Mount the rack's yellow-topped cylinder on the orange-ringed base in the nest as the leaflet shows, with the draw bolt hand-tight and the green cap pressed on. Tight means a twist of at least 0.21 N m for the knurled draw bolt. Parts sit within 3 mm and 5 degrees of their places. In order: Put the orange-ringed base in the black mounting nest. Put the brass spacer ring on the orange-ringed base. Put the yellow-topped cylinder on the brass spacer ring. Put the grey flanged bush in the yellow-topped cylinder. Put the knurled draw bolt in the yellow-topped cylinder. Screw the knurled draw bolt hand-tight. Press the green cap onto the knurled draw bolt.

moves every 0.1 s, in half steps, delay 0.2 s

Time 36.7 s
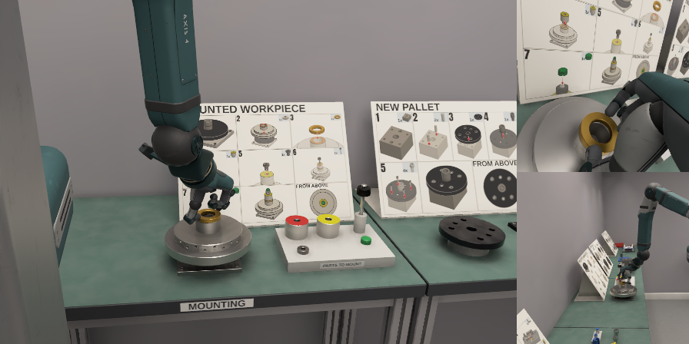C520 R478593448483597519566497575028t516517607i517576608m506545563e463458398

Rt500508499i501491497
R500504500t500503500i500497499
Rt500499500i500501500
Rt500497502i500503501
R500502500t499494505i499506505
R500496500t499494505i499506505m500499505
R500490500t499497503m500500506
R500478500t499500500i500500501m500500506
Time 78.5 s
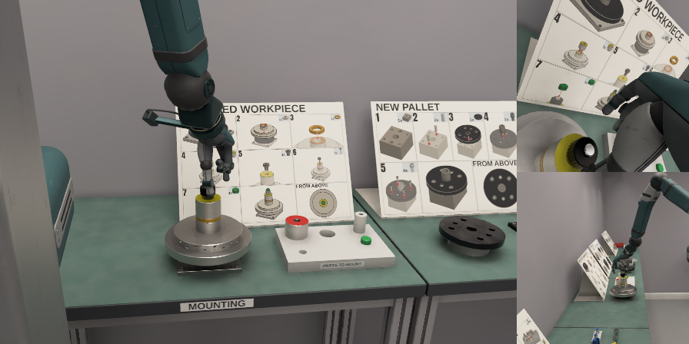C520 R479577455500600500536500593049t504502623i515589624m506543574e457446391

R526496538501504502500t508506500
R543490521500508500500t503505500
R546480503500508500500t499504500
R541474490500508500500
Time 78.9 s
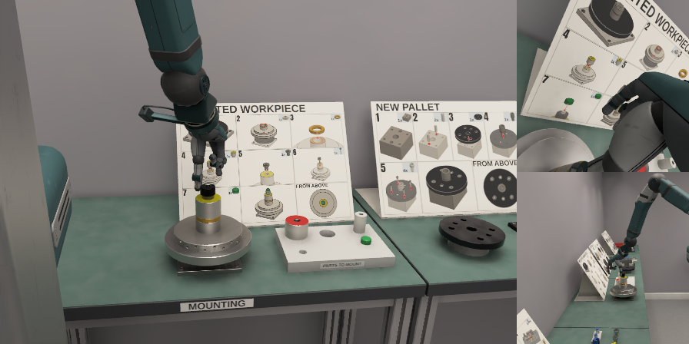C520 R480577462500600500536500593048t522503623i515589624m506543574e458447393

R526478491t493498500
R512490498t496498500
R503498501500500500500
hold
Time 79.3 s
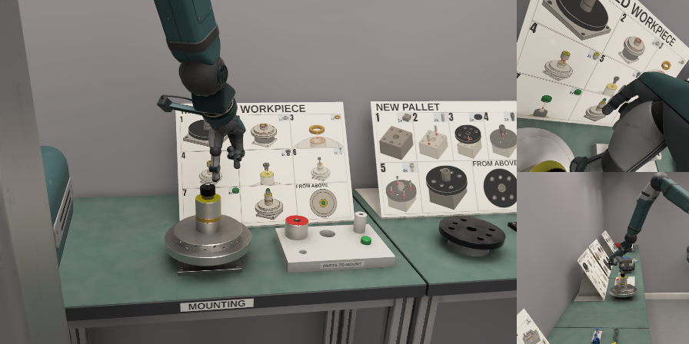C520 R487572461500600500540500592045t516506623i515589624m506543574e460445390

Ri500499498
R497500491501494496500t501505494i501490485
R486502479499486490500t501511486i501489484
R483502474498482488500t500510484i501490487
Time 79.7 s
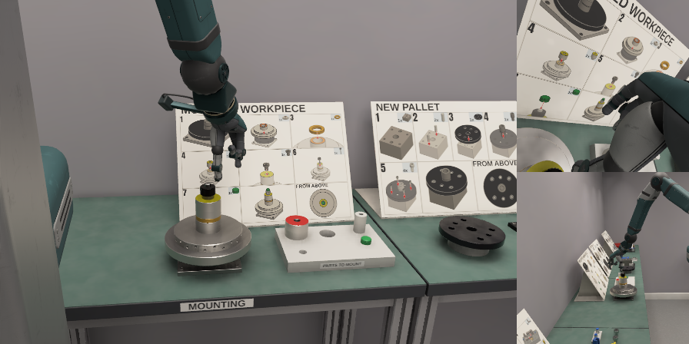C520 R487572461501600500539499592043t516506623i515585621m506543574e459445390

R484500478498482488500t500510488i500498495
R487500481498482488500t499503495i500497499
R487502481498484488500t500503498i500497499
R487502481498484488500t500502499
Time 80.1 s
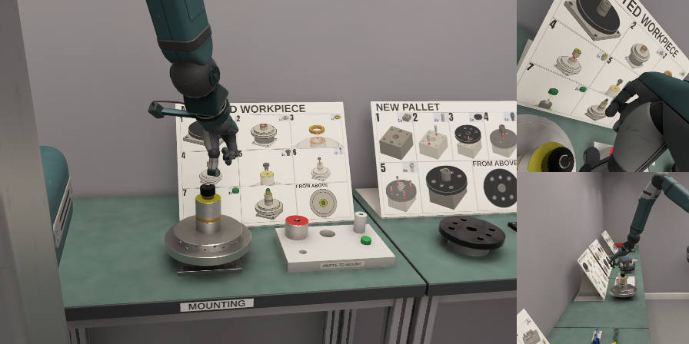C520 R484572456510600499527498596027t516518607i516576608m506543574e458443388

R488502483498484488500t501500500i500499500
R488502483496484489500t500503499i500496499
R488504483498484488500t500499500i500499500
R486510484497480484500t500502499i500497499
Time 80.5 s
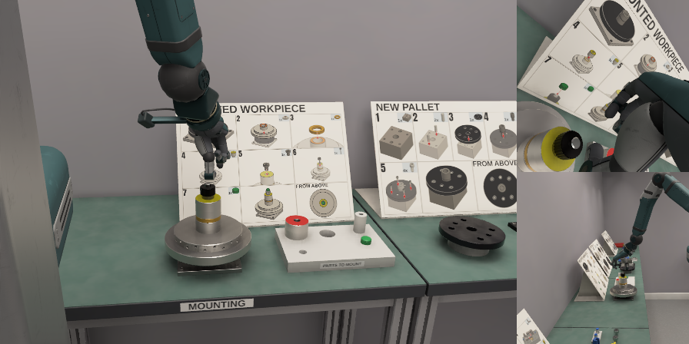C520 R481573452520598500513498599024t516520606i517573607m506543574e456442388

R486516484497474480500t500500501i500502501
R490522489497474480500
R494526496497480484500
R498526501499488490500
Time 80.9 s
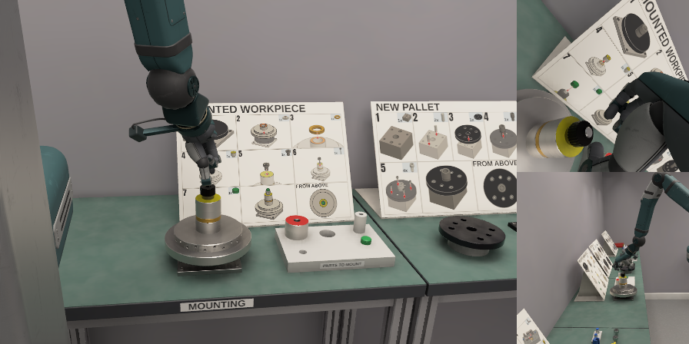C520 R479576448533594503495499600022t516521607i517573608m506543574e456443389

R500522500
R500514500
hold
hold
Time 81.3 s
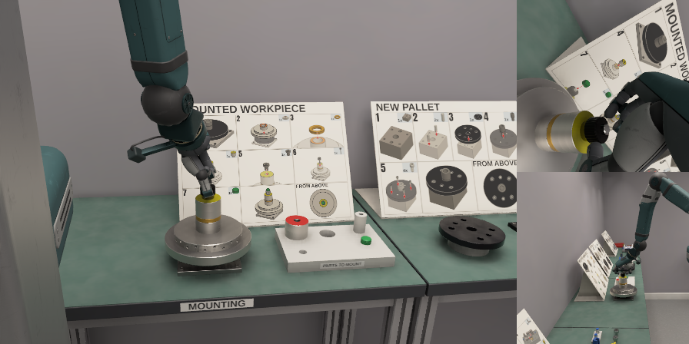C520 R479580449537593504490500599023t516521607i517573608m506543574e457447392

Rt501503500i500497500
Rt501505500i500495500
Ri500495500
Ri501495500
Rt500498500i501495500
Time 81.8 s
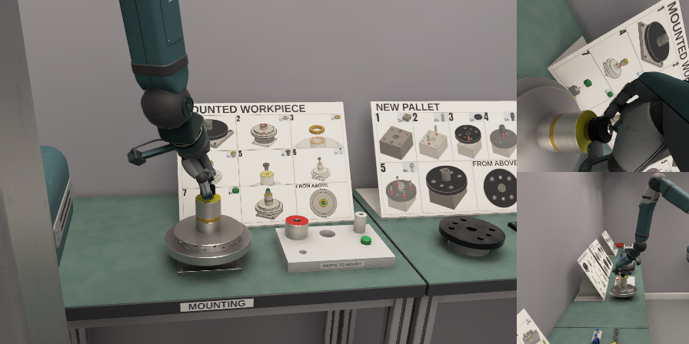C520 R479581449537593504490500599018t517524607i517570608m506543574e457447392

Ri501495500
Rt500504498i501495498m500500499
R499500498t501513495i502488493m500500497
Rt502521491i504482488
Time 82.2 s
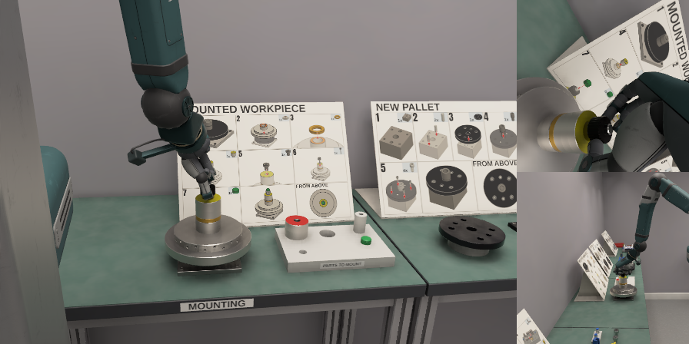C520 R479580449537593504490500599016t517523607i518566608m506543574e457447392

R499500498499506504500i504481489m500500497
R500498500498514511500t502521491i504479488m500500497
R502498499500520517500m500500497
R502500499501526521500m500500497
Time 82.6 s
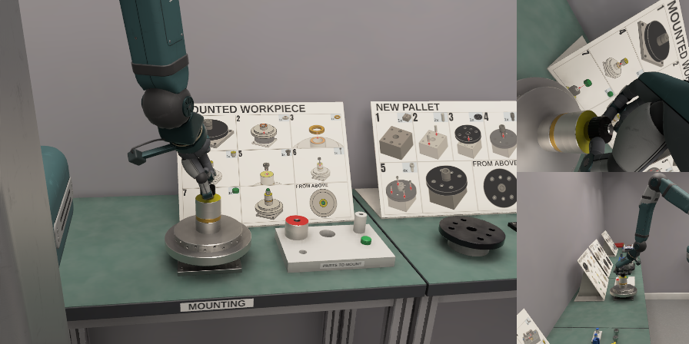C520 R479581449535594502493500600014t517526606i517565607m506543571e457446392

R501500497502530523500t503521490m500500497
R501500497502530523500
R501502497503530522500m500500497
R501502497505530521500
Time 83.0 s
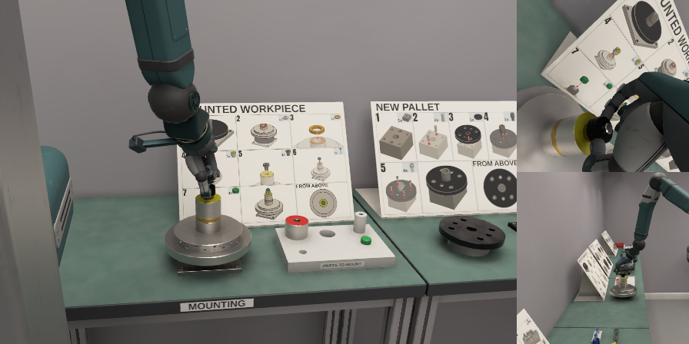C520 R479581448517599497515500599013t514526607i520565608m506543567e458446391

R501502497505530521500t506521489m500501497
R501502497507530521500
R501502497507530521500
R501502497509530520500
